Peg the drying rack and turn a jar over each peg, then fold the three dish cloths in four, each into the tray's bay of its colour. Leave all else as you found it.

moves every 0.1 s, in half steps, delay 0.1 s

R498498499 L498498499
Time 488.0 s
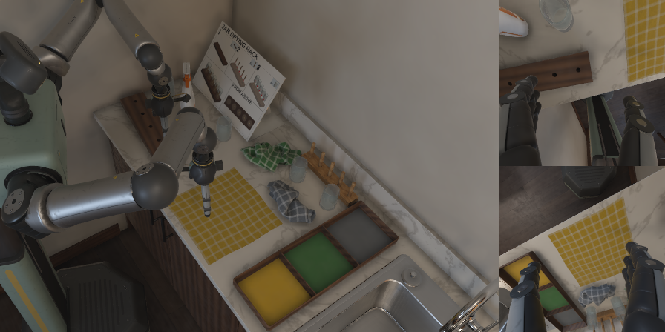C550 R484802470500600501475499597126t500425645i523574647m500574647r477574647e461708402 L446809544501600500524499403126t500576645i523426647m500426647r477426647e395712594

Le502488492
Le499470481
R497500496 L497498496e499458474
Le496454470
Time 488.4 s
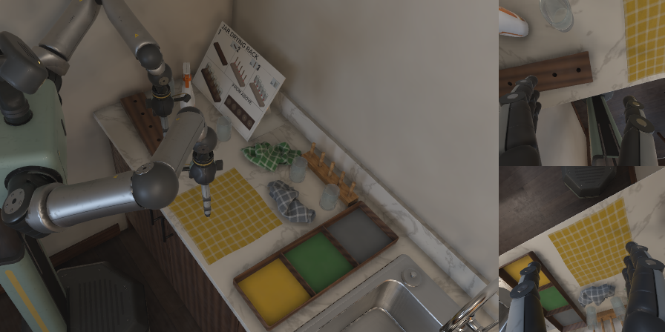C550 R484802470500600501475499597126t500425645i523574647m500574647r477574647e461708402 L446809544501600500524499403126t500576645i523426647m500426647r477426647e395706591

Le497454469
L498498499e498462471
Le500480484
hold
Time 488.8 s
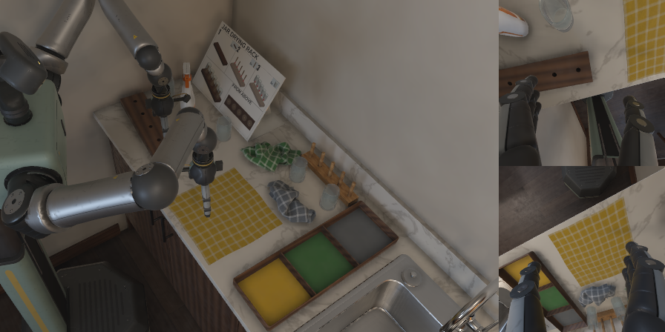C550 R484802470500600501475499597126t500425645i523574647m500574647r477574647e461708402 L446809544501600500524500403126t500576645i523426647m500426647r477426647e394699586

hold
B502499500
B508493500
B518483500
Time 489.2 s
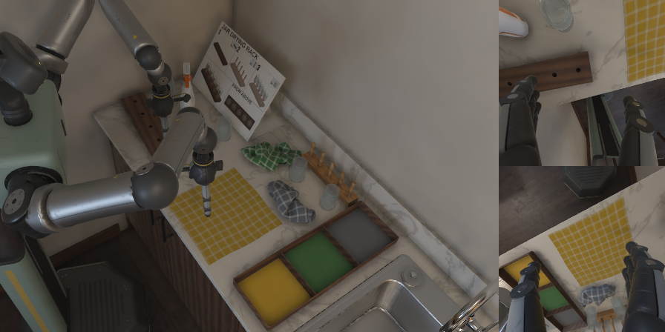C550 R484802470500600501475499597126t500425645i523574647m500574647r477574647e461708402 L446809544501600499524499403126t500576645i523426647m500426647r477426647e394699585

B528474500
B536467500
B541462500
B545459500
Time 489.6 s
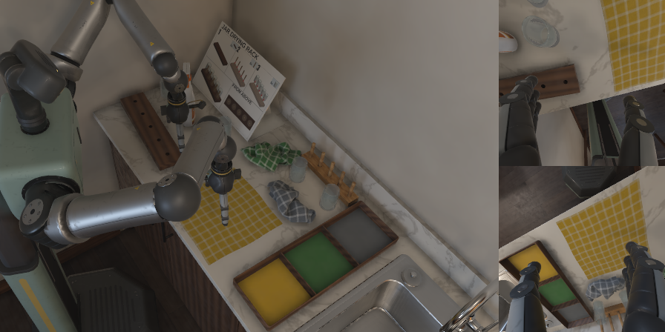C550 R501802461500600501476499597126t500425645i523574647m500574647r477574647e474708395 L462809535501600499524499403126t500576645i523426647m500426647r477426647e408699578

B544460500
B540464501
B534469501
B525477500
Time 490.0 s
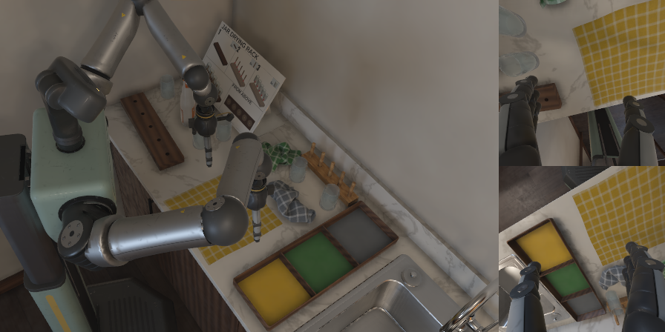C550 R523802449499600501475499597126t500425645i523574647m500574647r477574647e497708383 L485809523500600500524500403126t500576645i523426647m500426647r477426647e429699566

B516485499
B505495501
B500500506
B499501514
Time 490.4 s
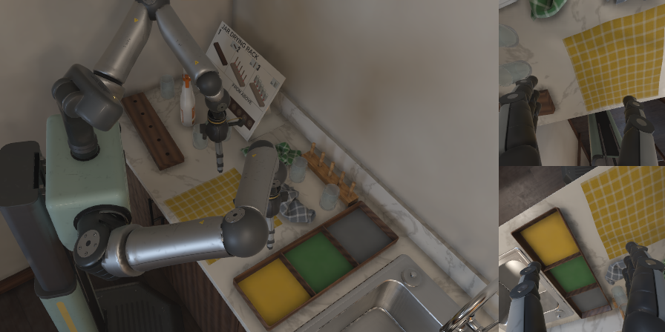C550 R530802445499600501475499597126t500425645i523574647m500574647r477574647e506708378 L491809520500600500525500403126t500576645i523426647m500426647r477426647e438699561

B500500523
B500500533
B500500541
B500500548
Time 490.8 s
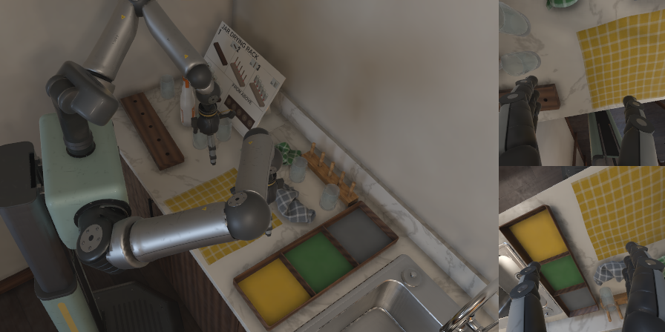C550 R528802457499600501467499595126t500425645i523574647m500574647r477574647e510708386 L483809528501600500532499405126t500576645i523426647m500426647r477426647e430699564

B500500556
B500500561
B500500567
B500500571
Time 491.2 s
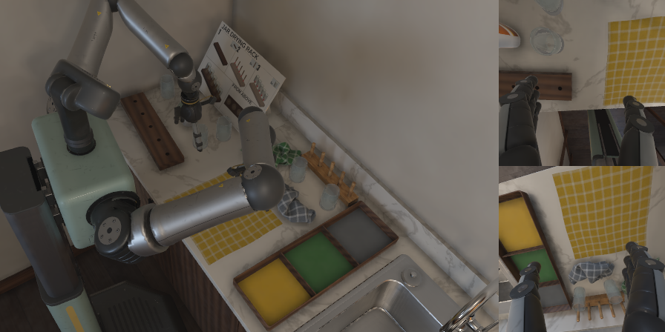C550 R523802479499600501451499587126t500425645i523574647m500574647r477574647e517708405 L467809541501600500548499412126t500576645i523426647m500426647r477426647e409699567

B500500577
B500500578
B500500581
B500500580
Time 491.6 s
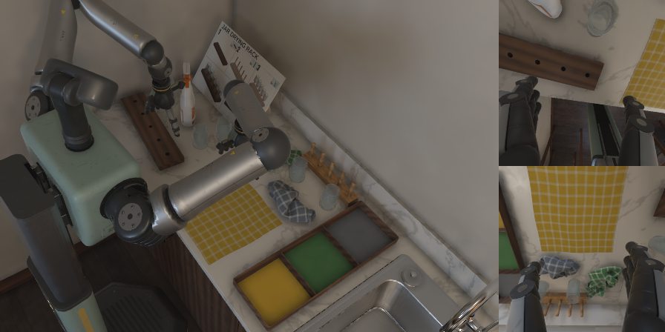C550 R511802507499600500432499574126t500425645i523574647m500574647r477574647e522708433 L442809554501600500567499426126t500576645i523426647m500426647r477426647e380699566

B500500581
B500500580
B500500576
B500500573
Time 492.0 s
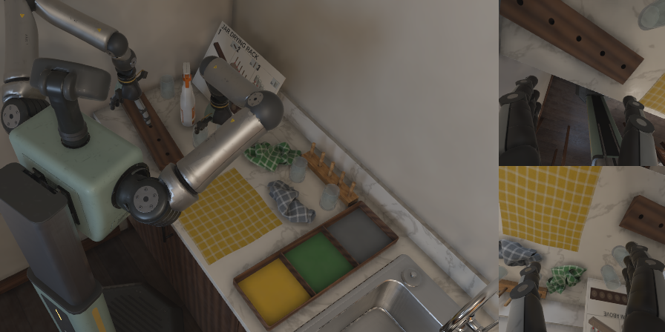C550 R491802533499600500416499555126t500425645i523574647m500574647r477574647e520708463 L412809561501600500583499445126t500576645i523426647m500426647r477426647e349699558

B500500568
B500500563
B500500558
B500500551
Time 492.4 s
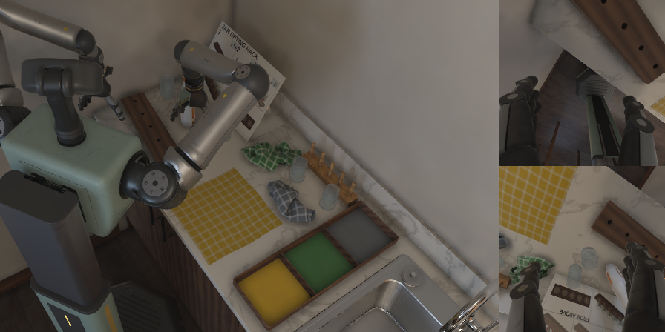C550 R467802551499600500406499535126t500425645i523574647m500574647r477574647e510708494 L384809561501600500594499465126t500576645i523426647m500426647r477426647e321699542

B500500544
B500500536
B500500526
L502498497 B500500518
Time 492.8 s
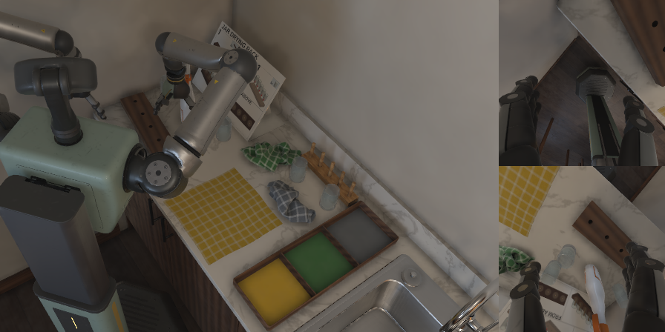C550 R455802558499600500403499525126t500425645i523574647m500574647r477574647e505708504 L372809559501600500597499475126t500576645i523426647m500426647r477426647e312699534

B500500509
hold
hold
hold
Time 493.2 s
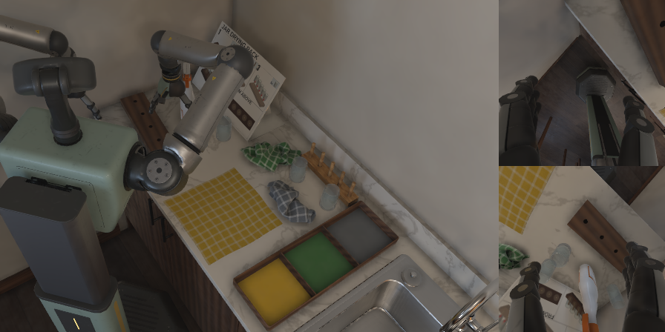C550 R453802559499600500402499522126t500425645i523574647m500574647r477574647e502708508 L369809559501600500597499477126t500576645i523426647m500426647r477426647e309699531

hold
R502498497
R515500490503502499500t500503500i500496500m500496500r500496500
R533502482505504498500t500507500i500493500m500493500r500493500
R552502472509504496500t500510500i500490500m500490500r500490500
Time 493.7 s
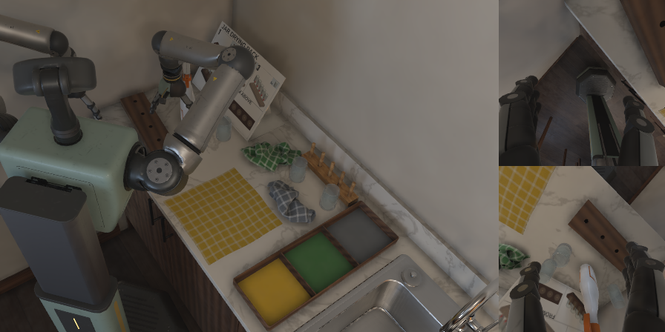C550 R454802559500600501403499523126t500425645i523573647m500573647r477573647e504708507 L369809559501600500597499477126t500576645i523426647m500426647r477426647e309699531

R567502467512506495500t500511500i500490500m500490500r500490500
R572504462514506496500t500509500i500490500m500490500r500490500
R572506462514506496500t500507500i500489500m500489500r500489500e557508443
R571504464514508496500t500506499i500489499m500489499r500489499e552508440
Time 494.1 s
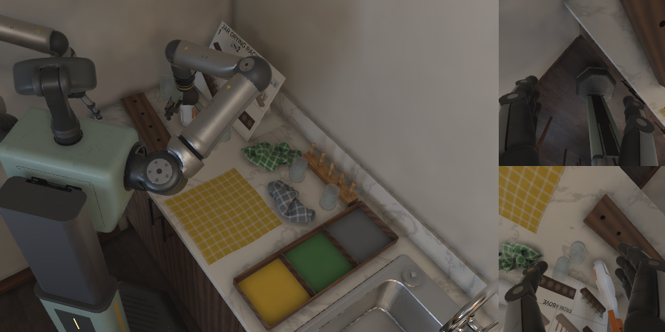C550 R467803552503600509404500527106t500437646i523560647m500560647r477560647e516709497 L369809559501600500597499477126t500576645i523426647m500426647r477426647e309699531

R571504464512508495500t500506499i500489499m500489499r500489499e553514438
R571506464512506495500t500507499i500489500m500489500r500489500e551520437
R570506466512506495500t500508499i500489500m500489500r500489500e548524435
R570504470511508497500t500509500i500489500m500489500r500489500e542528437
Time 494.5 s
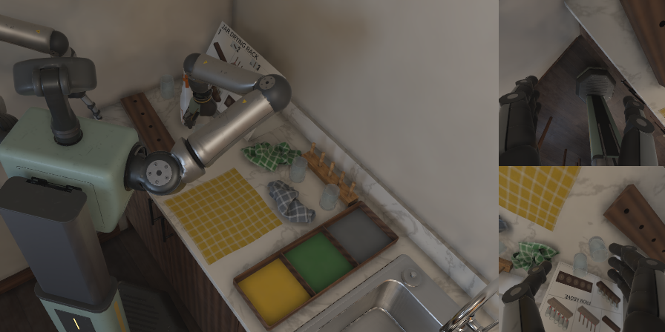C550 R484805545506598518405500532086t500444645i523547646m500547646r477547646e529712482 L369809559501600500597499477126t500576645i523426647m500426647r477426647e309699531

R575504473509510496500t500510500i500488500m500488500r500488500e540532437
R574502482506512497500t500510500i500488500m500488500r500488500e533532445
R576504488504512497500t500510500i500488500m500488500r500488500e525530452
R575504497504514497500t500510500i500495500m500495500r500495500e520524461
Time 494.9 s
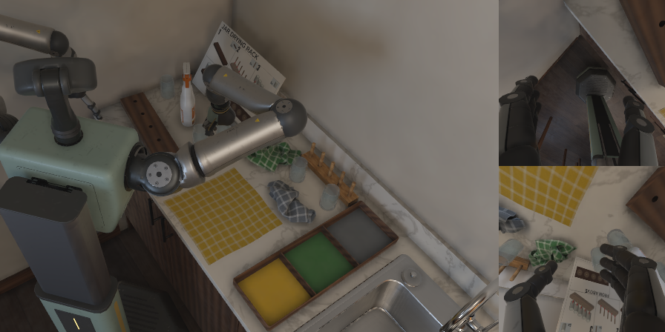C550 R502806540510596525408499540060t500455645i523532647m500532647r477532647e539721465 L369809558501600500597499477126t500576645i523426647m500426647r477426647e309699531

R576504499501516498500t500510500i500495500m500495500r500495500
R578504500500516500500t500511500
R575504501500514500500t500505500i500499500m500499500r500499500
R575502501501514498500t500506499i500496499m500496499r500496499
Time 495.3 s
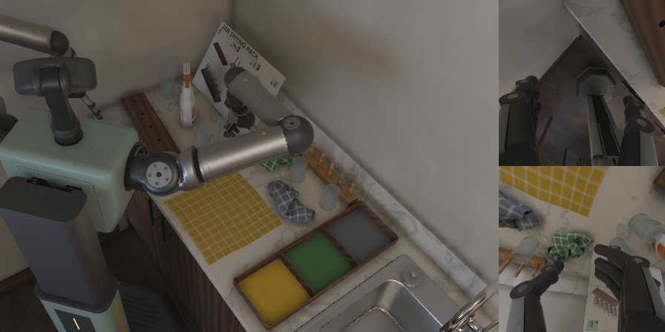C550 R518807540513596524413499549045t500464645i523527646m500527646r477527646e542725460 L369809559501600500597499477126t500576645i523426647m500426647r477426647e309699531

R575502501501516498500t500501500i500499500m500499500r500499500
R577504502501516498500t500504500e503508490
R575502501501516498500t500503500i500499500m500499500r500499500e501504494
R575502501500516500500t500511498i500495499m500495499r500495499e501506498
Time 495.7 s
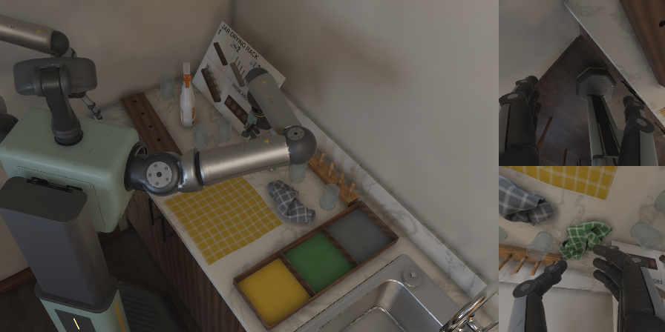C550 R535809540516596523419500558039t500468645i523525646m500525646r477525646e544729456 L369809558501600500597499477126t500576645i523426647m500426647r477426647e309699531

R575504501500514500500t500502500i500501500m500501500r500501500e501504503
R576504504501514498500t500501500
R576506504501514498500
R572512511501512498500
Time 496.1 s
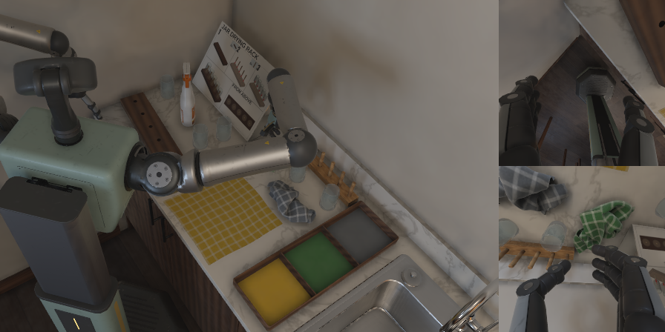C550 R553810541518596520426499567033t500473644i523524646m500524646r477524646e544730455 L369808558501600501597499477126t500576645i523426647m500426647r477426647e309699531

R570516519501510498500
R565522527501508498500e494508543
R559526531e494514547
R550526530500502500500e493518549
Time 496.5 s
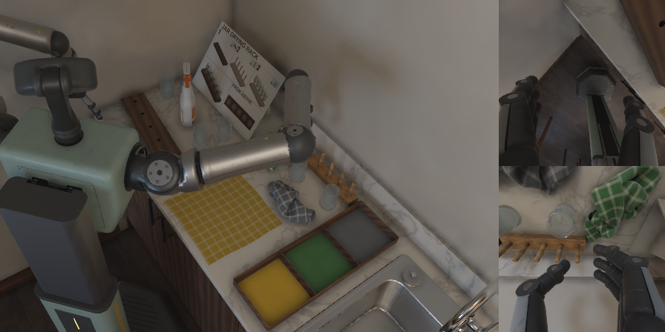C550 R570815546520596519432500573035t500473644i523526646m500526646r477526646e543732463 L369809558501600501597500477126t500576645i523426647m500426647r477426647e309699531

R538522526
R526516519501502498500
R516508512
R507502504
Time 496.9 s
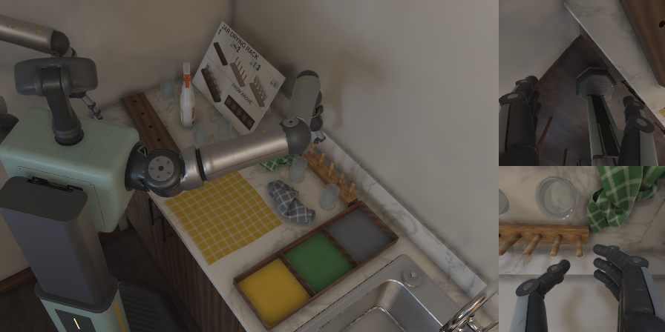C550 R579820552520596518433500574036t500473644i523526646m500526646r477526646e542734470 L370809559501600500597500477126t500576645i523426647m500426647r477426647e309699531

hold
hold
hold
R498498499
R500500500t500502500i500498500m500498500r500498500
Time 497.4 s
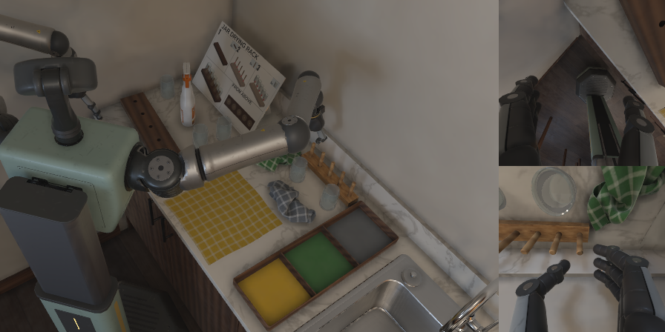C550 R580821552520596519433500574036t500473644i523526646m500526646r477526646e542735470 L369809558501600501597500477126t500576645i523426647m500426647r477426647e309699531

R502506501t500504499
R503514502t500500501i500499500m500499500r500499500
R506520501t500502500
R508524502t500508498i500496499m500496499r500496499e498522515
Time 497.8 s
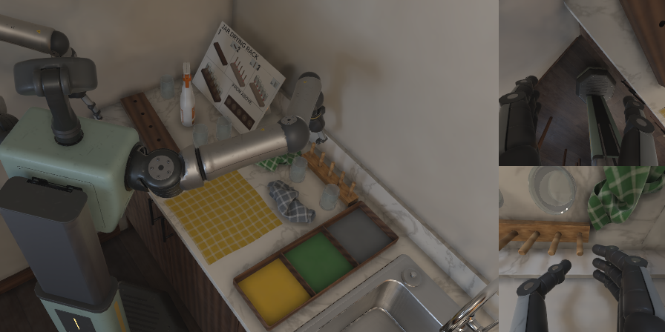C550 R580823553520596519433500574032t500475644i523524646m500524646r477524646e541735472 L369809558501600500597500477126t500576645i523426647m500426647r477426647e309699531

R505528503t500501500i500500501m500500501r500500501e499528513
R503528502t500506499i500497500m500497500r500497500e498524515
R502528501t500497502i500501501m500501501r500501501
R498524499t500497501
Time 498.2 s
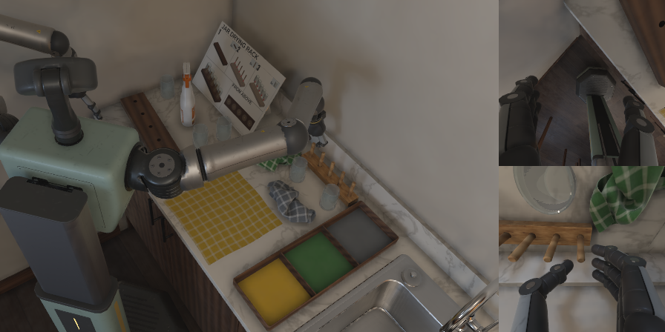C550 R582829553520596518433500574028t500478644i523523647m500523647r477523647e541740474 L370809559501600501597500477126t500576645i523426647m500426647r477426647e309699531

R497520498i500501500m500501500r500501500
R497514498
R497512498
R497506498
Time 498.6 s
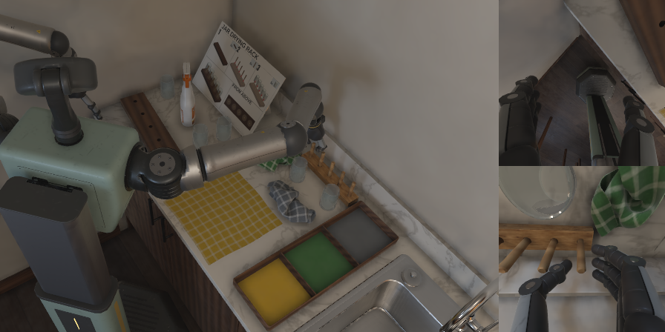C550 R583834553521596518433500574030t500475645i523523647m500523647r477523647e541742474 L369809558501600500597500477126t500576645i523426647m500426647r477426647e309699531

hold
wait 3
R497496498
R495494497
hold
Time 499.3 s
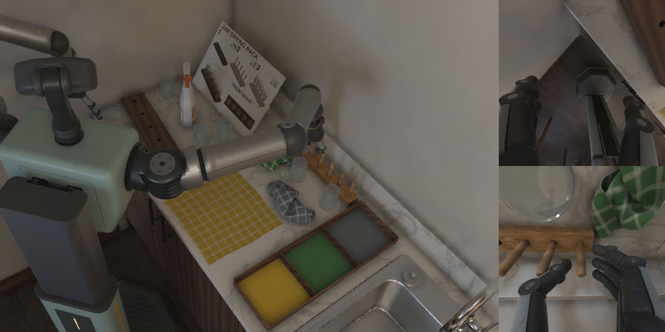C550 R583835553521596518433500574031t500475645i523523647m500523647r477523647e541743474 L370809558501600500597500477126t500576645i523426647m500426647r477426647e309699531

hold
Rt500501500i500499500m500499500r500499500
Rt500504500i500496500m500496500r500496500
Rt500505500i500495500m500495500r500495500
Rt500505500i500495500m500495500r500495500
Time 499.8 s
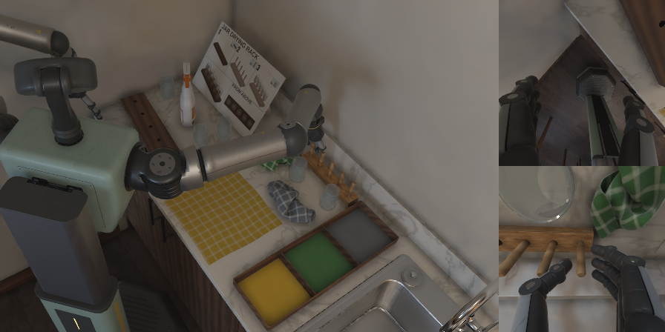C550 R582835553521596518433500574027t500477645i523522647m500522647r477522647e541743474 L370809558501600500597500477126t500576645i523426647m500426647r477426647e309699531

Rt500505500i500495500m500495500r500495500
Rt500505500i500495500m500495500r500495500
Rt500505500i500495500m500495500r500495500
Rt500505500i500495500m500495500r500495500
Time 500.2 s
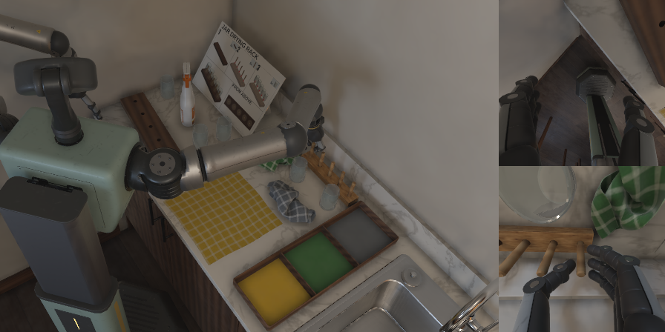C550 R582835553521596518433500574016t500482645i523516647m500516647r477516647e541743474 L370809558501600500597500477126t500576645i523426647m500426647r477426647e309699531

Rt500505500i500495500m500495500r500495500
Rt500502500i500495500m500498500r500495500
Rt500499500i500495500m500500499r500495500
Ri500495500m500500499r500495500
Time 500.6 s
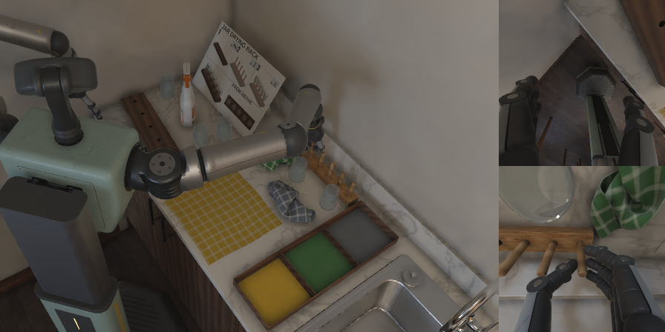C550 R582835553521596518433500574012t500485645i523510647m500514647r477510647e541743474 L369809558501600500597500477126t500576645i523426647m500426647r477426647e309699531

Ri500495500r500495500
Rt500508498i500498499m500496499r500498499
Rt500517493i500494497m500491497r500494497
Rt500525488i500490495m500486495r500490495
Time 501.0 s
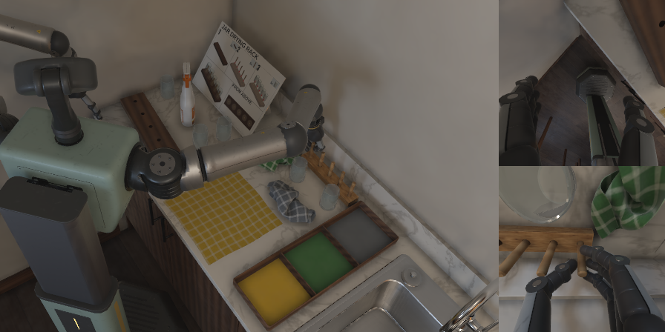C550 R582835553521596518433500574011t500486645i523506646m500514647r477506646e541743474 L370809558501600500597500477126t500576645i523426647m500426647r477426647e309699531

Rt500523488i500491495m500484494r500491495
Rt500519490i500493497m500480492r500493497
Rt500512494i500498499m500477491r500498499
Rt500505498i500503502m500480493r500503502
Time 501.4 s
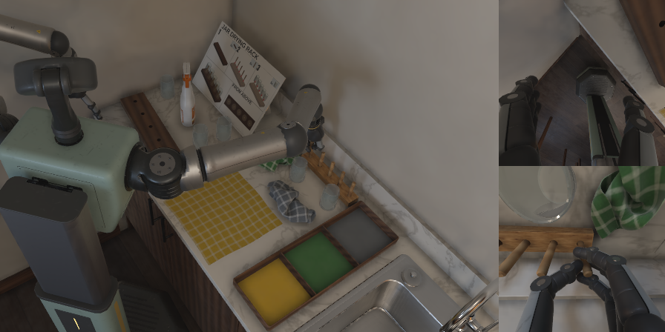C550 R582835553521596519433500574007t500493642i523496641m500518648r477496641e541743474 L369809558501600500597500477126t500576645i523426647m500426647r477426647e309699531

Rt500502500i500505503m500482494r500505503
hold
R497494498t500504498
R498488499t500506497m500485494
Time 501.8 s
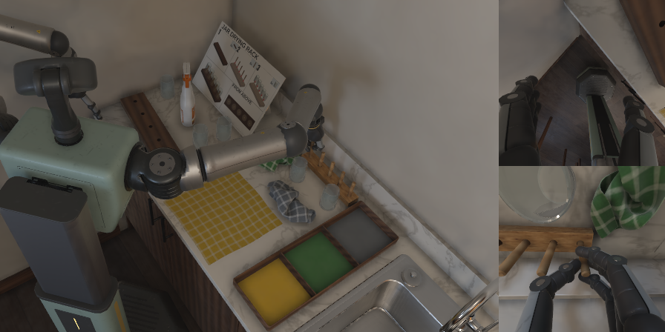C550 R582835553521596519433500574008t500490644i523500644m500516648r477500644e541743474 L369809558501600500597500477126t500576645i523426647m500426647r477426647e309699531

R498478499
R497470498
R497468496
R497468496
